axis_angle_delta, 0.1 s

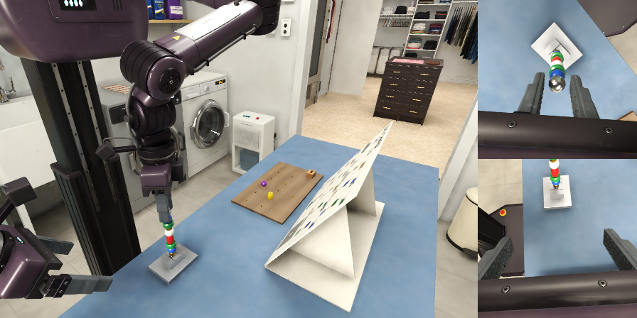R 326 -224 161, 0 67 -74, 100 0 0, 110. L 326 -51 160, 0 0 -100, -67 74 0, 30. Base. Camera 704 -319 510, -52 72 -47, 81 58 0

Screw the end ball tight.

right position: 0.0 0.0 0.0
left position: 0.0 0.0 0.0; rotation: 0.00 0.00 1.00 25.5
base: 0.0 0.0 0.0
